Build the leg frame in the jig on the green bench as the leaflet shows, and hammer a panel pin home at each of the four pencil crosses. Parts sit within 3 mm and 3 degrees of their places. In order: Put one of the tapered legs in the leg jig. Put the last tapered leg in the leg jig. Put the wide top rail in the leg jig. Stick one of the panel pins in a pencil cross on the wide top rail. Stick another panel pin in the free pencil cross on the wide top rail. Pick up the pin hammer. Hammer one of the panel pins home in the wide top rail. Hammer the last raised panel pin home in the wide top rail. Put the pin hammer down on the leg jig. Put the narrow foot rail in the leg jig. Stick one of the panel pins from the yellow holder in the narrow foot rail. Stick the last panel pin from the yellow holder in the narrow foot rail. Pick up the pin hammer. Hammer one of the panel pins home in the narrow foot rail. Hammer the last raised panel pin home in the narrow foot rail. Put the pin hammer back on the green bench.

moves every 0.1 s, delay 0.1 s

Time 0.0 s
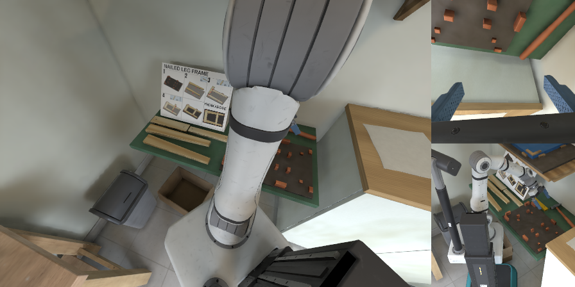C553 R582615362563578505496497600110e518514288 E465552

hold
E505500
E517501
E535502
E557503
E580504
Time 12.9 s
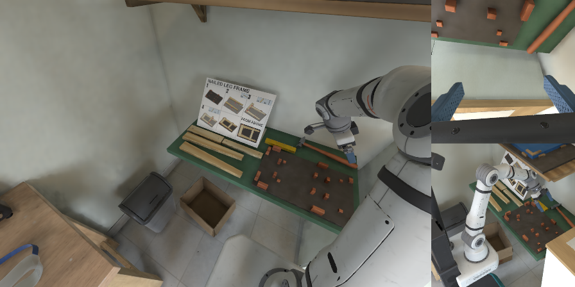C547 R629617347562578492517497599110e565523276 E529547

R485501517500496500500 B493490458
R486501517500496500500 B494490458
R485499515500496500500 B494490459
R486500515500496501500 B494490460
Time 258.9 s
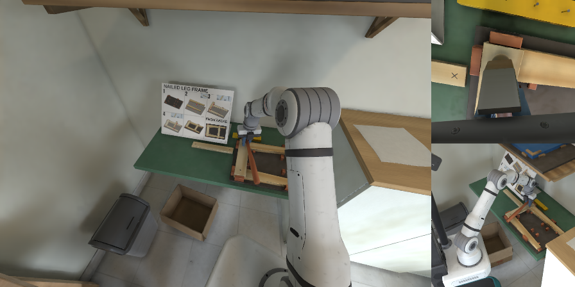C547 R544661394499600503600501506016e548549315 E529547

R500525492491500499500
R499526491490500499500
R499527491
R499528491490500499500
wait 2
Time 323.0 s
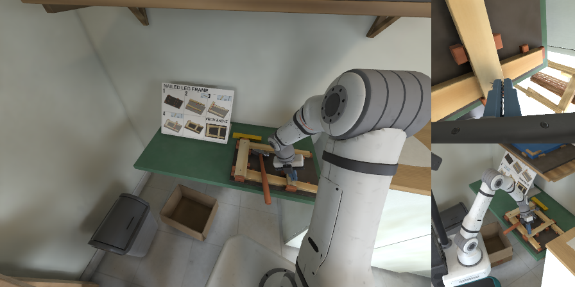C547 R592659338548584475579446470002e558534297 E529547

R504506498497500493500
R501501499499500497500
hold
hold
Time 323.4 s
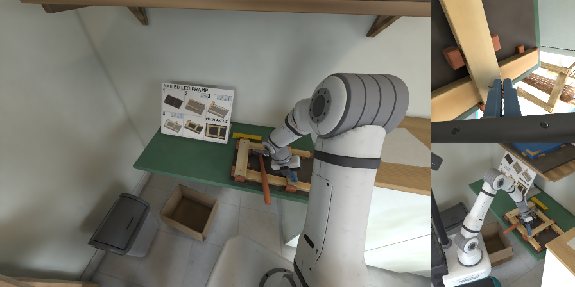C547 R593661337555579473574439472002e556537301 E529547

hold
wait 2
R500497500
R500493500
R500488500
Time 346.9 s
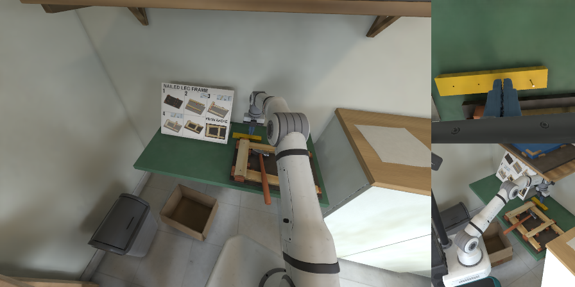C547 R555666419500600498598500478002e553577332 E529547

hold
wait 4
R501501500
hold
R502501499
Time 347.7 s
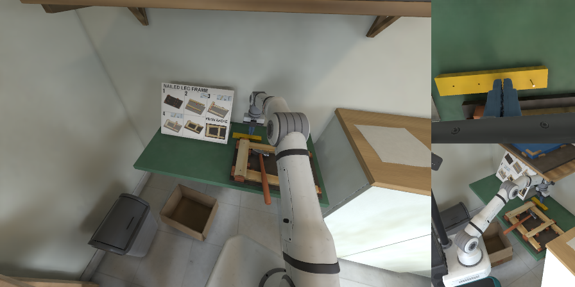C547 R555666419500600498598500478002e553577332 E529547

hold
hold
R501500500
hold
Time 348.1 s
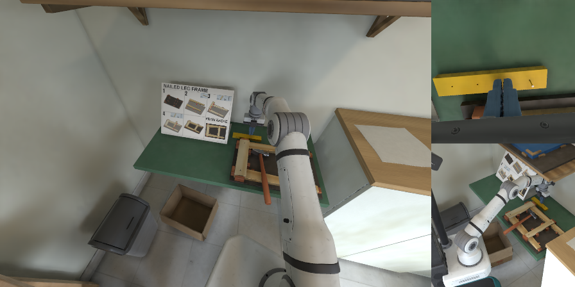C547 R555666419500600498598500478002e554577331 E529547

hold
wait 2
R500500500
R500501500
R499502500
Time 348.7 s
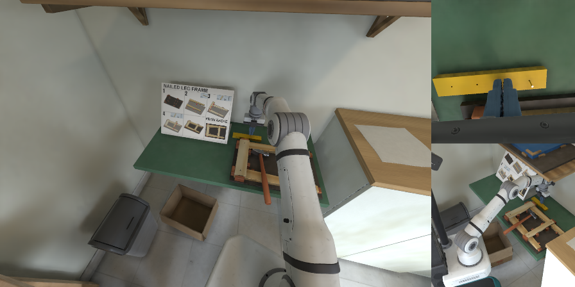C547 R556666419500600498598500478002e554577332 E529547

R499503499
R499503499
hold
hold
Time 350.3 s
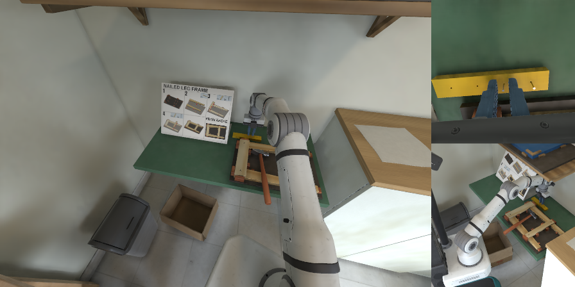C547 R555667419499600498598500478015e554577332 E529547

R500488500503500499500
R500482499509500498500
R500482499511500498500
hold
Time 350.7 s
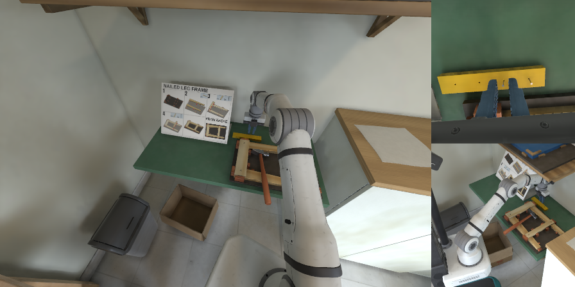C547 R555661419501600508598501478015e553568328 E529547

R501498500502500499500
hold
hold
hold
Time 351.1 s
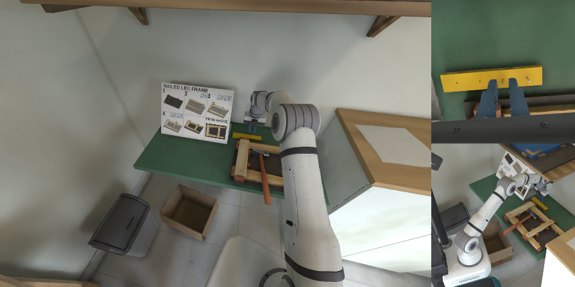C547 R556661419502600509598500478015e553566327 E529547

hold
R499503500
R498507500
R497511500
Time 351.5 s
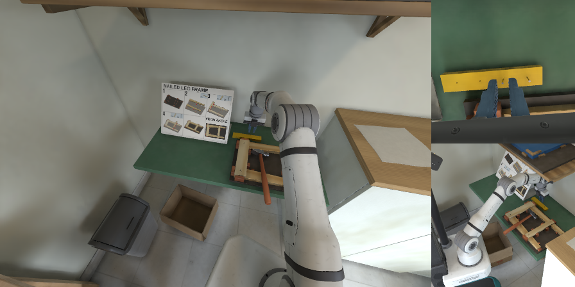C547 R555662419502600509598500478015e553567327 E529547

R498512500
R499510500
R500507500
R500504500
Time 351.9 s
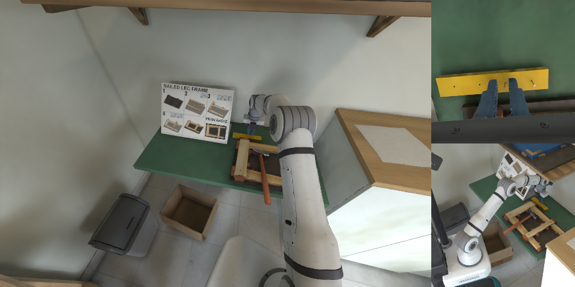C547 R555666419502600509598500478015e552569328 E529547

hold
hold
R501500500
hold
R500500500
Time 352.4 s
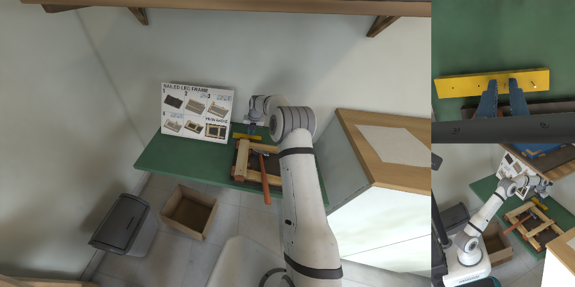C547 R555667419502600509598500478015e553569328 E529547

hold
R500499500
R501499500500500500485
hold
hold
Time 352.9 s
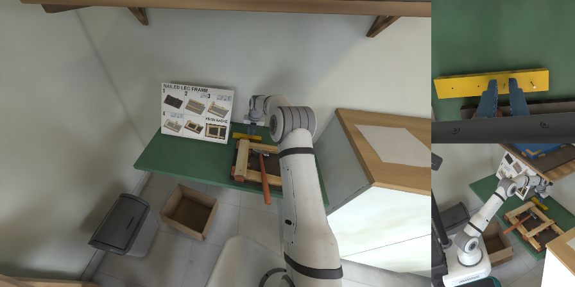C547 R555667419502600509598500478014e553569328 E529547

hold
hold
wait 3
R500498500
R500496500
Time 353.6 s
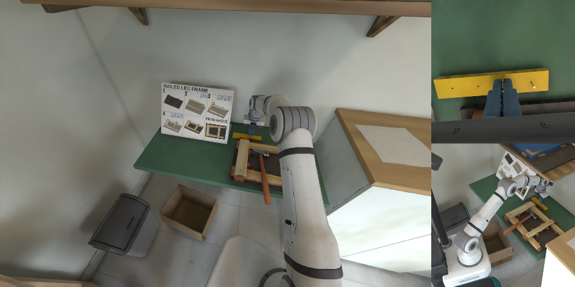C547 R555667419502600509598500478002e553569328 E529547

R500494499
R500493499
R500489500
R500484500
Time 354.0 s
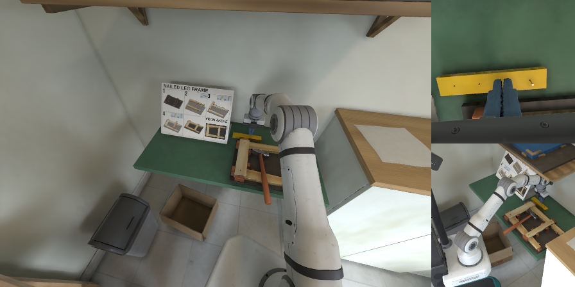C547 R555664419502600509598500478002e553568327 E529547

R500477499
R502473495
R508473482
R515477467
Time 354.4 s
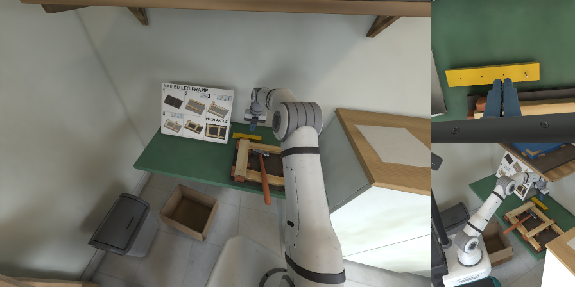C547 R556655418502600509598500478002e553564325 E529547

R520485456500501500500
R521494453499502500500
R521499452499503500500
R521498452500504500500
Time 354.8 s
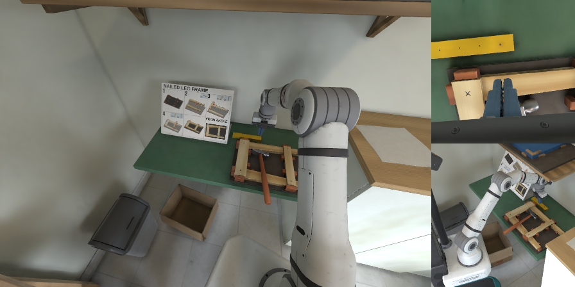C547 R563650400502600509597500477002e556549314 E529547

R522498451500504500500
R522499451499503500500
R521501451499503500500
R520500452500503500500
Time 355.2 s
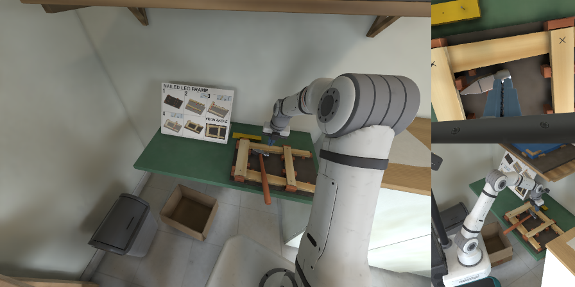C547 R573650378502600510596501471002e560535298 E529547

R520499452500504500500
R521499452500504500500
R523500451499503499500
R523501451499503499500
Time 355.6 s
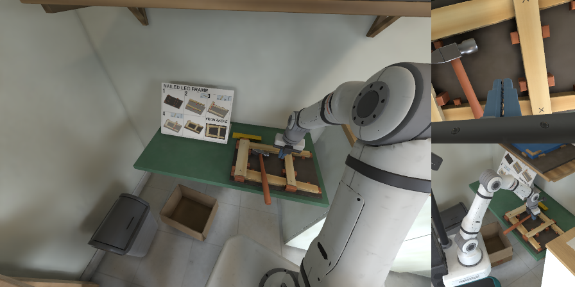C547 R581650361502599510594501467002e563529288 E529547

R522504454
R519507458500501500500
R513512472
R506515486
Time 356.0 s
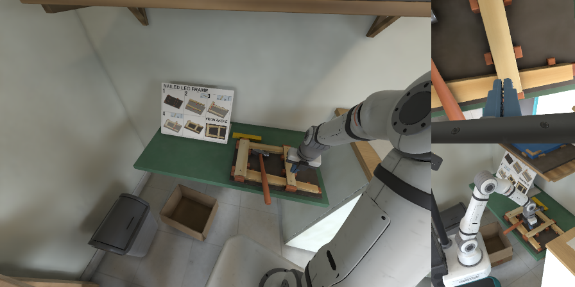C547 R590653342503599510594501465002e566524277 E529547

R502511496
hold
hold
hold
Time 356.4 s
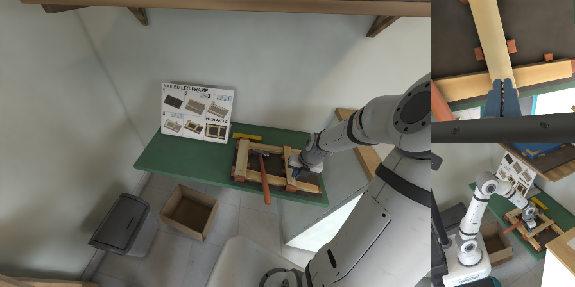C547 R590655340503599510594500465002e566524278 E529547

R498504499497500501500
R497508498496500502500
R497508498497500501500
R499506500
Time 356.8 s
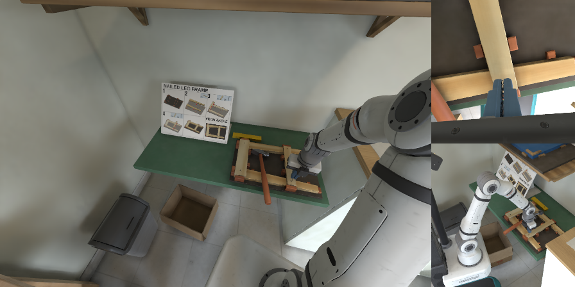C547 R589658340502600506594501465002e567525280 E529547

R499503500
R499503501
hold
hold
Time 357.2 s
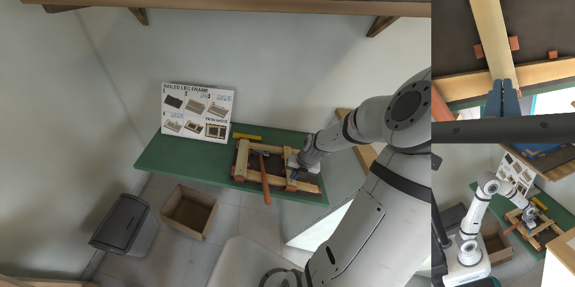C547 R589658340502600506594500465001e567526281 E529547

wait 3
R500504500
R500505500499500500500
R501505499497500494500
R502505499495500489500
R502505499497500491500
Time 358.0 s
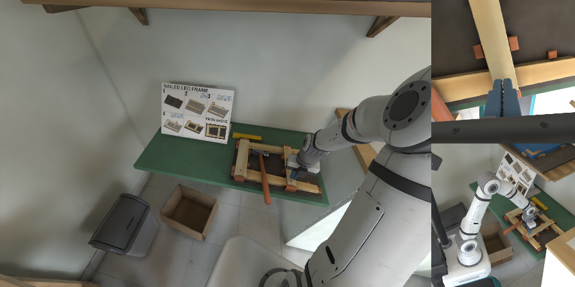C547 R589658340505600504593497465002e567526282 E529547

hold
hold
R501505500
hold
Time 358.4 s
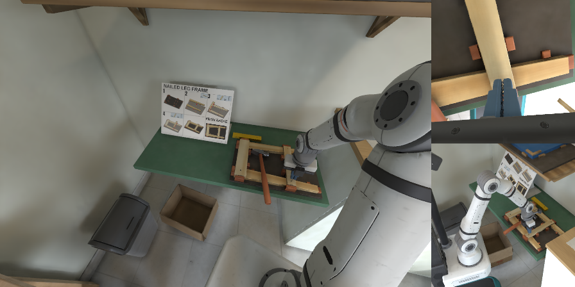C547 R590658340513599502593489465001e565526283 E529547

hold
R502506499497500493500
R503506498495500487500
R502507498494500486500
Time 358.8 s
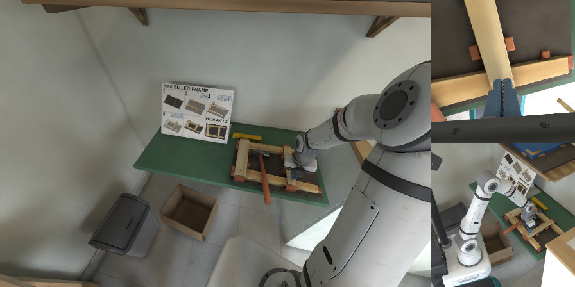C547 R590658340518598500592483465001e563527284 E529547

R502507498495500490500
R502507499497500494500
hold
hold
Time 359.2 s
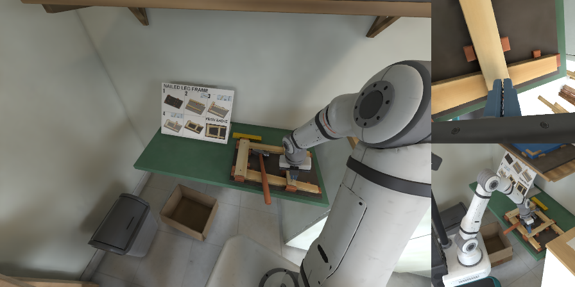C547 R591658340530595495589470466002e561528287 E529547

hold
hold
R503506498498500496500
R504506498496500491500
R504506498495500488500
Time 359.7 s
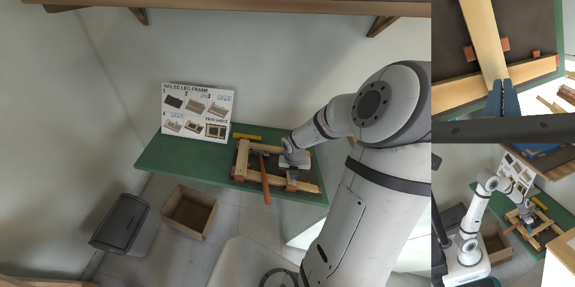C547 R591658340534594493588466467002e560528288 E529547

R503507499495500488500
R503507499495500488500
R503507499495500488500
R503508499496500488500
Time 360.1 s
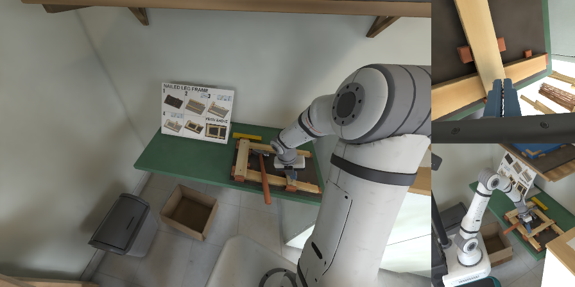C547 R591658340547587488582452469002e557530292 E529547

R504508499496500489500
R504508499497500493500
hold
hold
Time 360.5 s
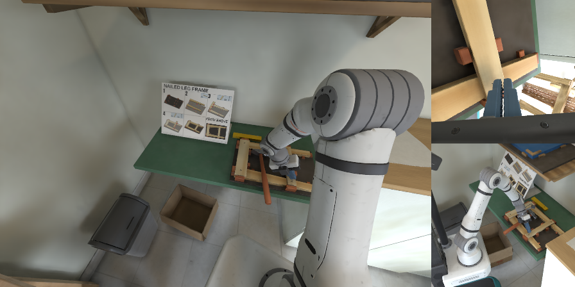C547 R591658340559579484574439472002e554534297 E529547

hold
hold
hold
hold
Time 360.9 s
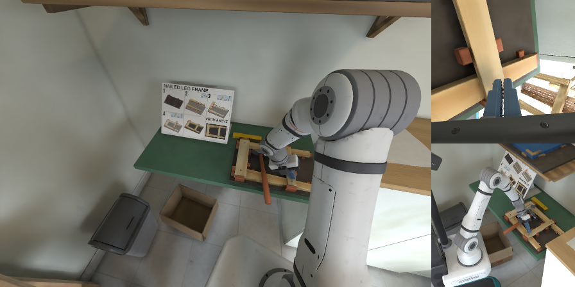C547 R591658340559579484574439472002e554534297 E529547

R506507497501500504500
R506506497502500507500
R506504497504500510500
R503501498505500511500
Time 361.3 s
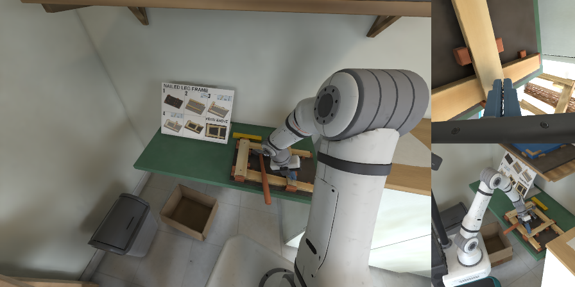C547 R592659339556582485577443471002e555533296 E529547

R503501498505500513500
R502501498505500514500
R500500499505500515500
R499500500506500516500
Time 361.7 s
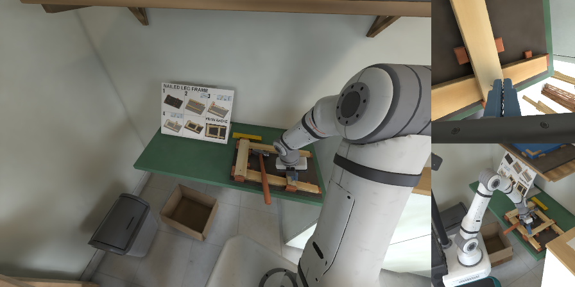C547 R592659339539592492586461468002e560529288 E529547

R499500501506500517500
R498498501506500517500
R497498502506500516500
R496497502506500514500
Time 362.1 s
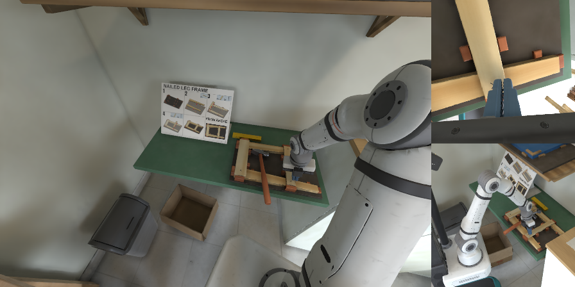C547 R592659339519598498592481466002e564527284 E529547

R496498502505500511500
R498498501503500508500
R499496500502500505500
R500494500
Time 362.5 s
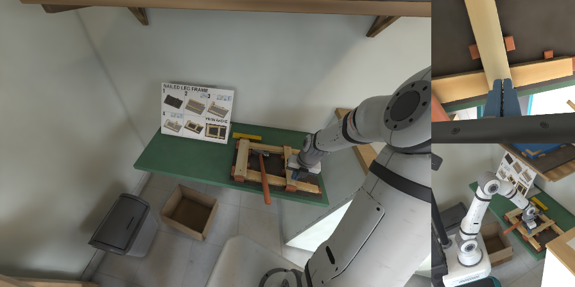C547 R590658339503600505594499465002e567526280 E529547

hold
hold
hold
R498497503
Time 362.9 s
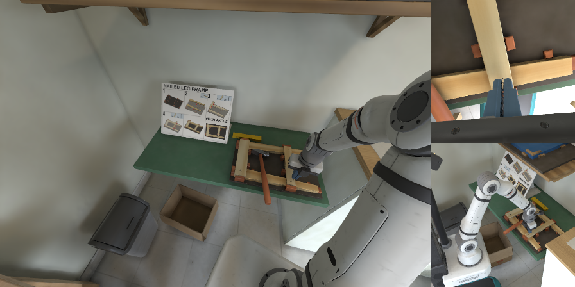C547 R590657339502600506594501465002e567525280 E529547

R497495505
hold
R499499502
hold
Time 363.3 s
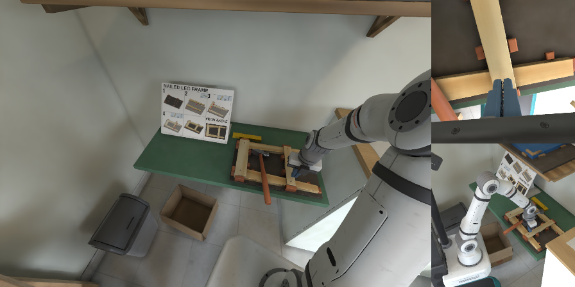C547 R590655341502600506594500465002e567525280 E529547

hold
R499504497503500499500
R498507494507500497500
R498507495
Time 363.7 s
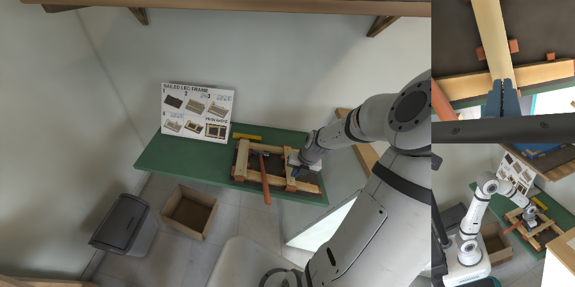C547 R589656341502600507594501465002e567525279 E529547

R499505498
R500505501
hold
R500502500
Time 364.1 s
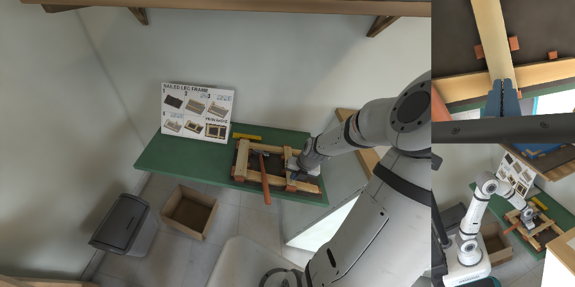C547 R589658340504599512594500465002e566525279 E529547

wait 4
R500504500
R500505499500500499500
R502506499498500494500
R503506498495500489500
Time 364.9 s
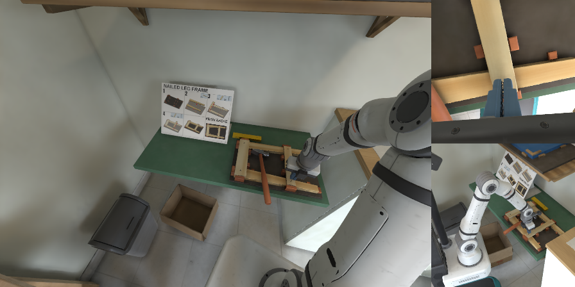C547 R589659340506599512594499465002e566525280 E529547

R502506499496500491500
hold
hold
hold
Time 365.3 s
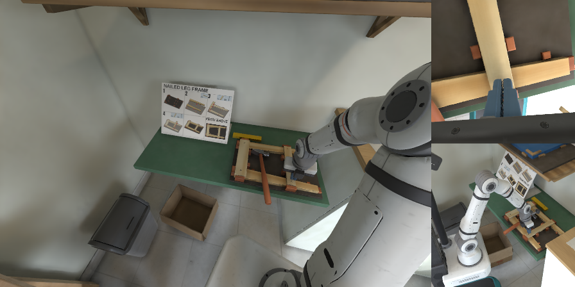C547 R590659340515598509593489465001e564525281 E529547

hold
R503505498497500496500
R505505498496500492500
R504506498496500490500
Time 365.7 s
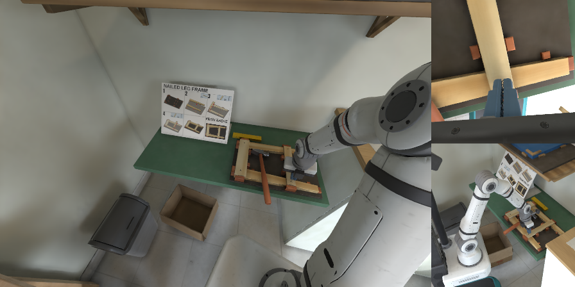C547 R590659339518598507593485465002e563525281 E529547

R504506498496501490500
R503506498496501491500
R503506499496500493500
R503506499498500495500
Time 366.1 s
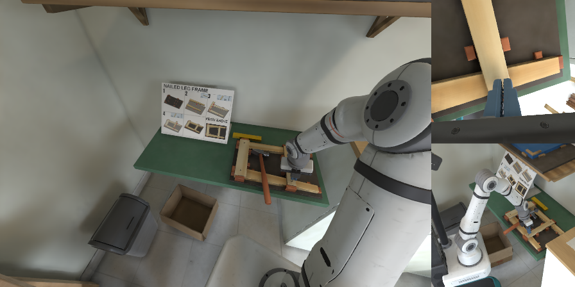C547 R591658339530595503590473466002e561526284 E529547

hold
R504506499499500499500
hold
hold
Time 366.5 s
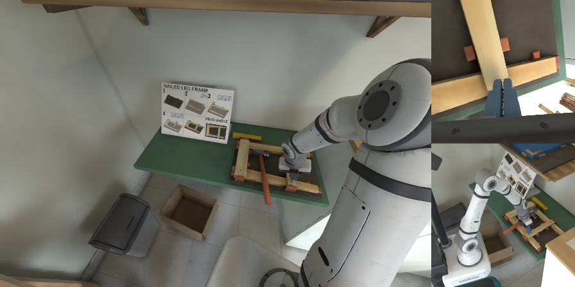C547 R591658339532595502589470466002e561526284 E529547

hold
R504506498498500496500
R505507498497500493500
R505507498496500492500
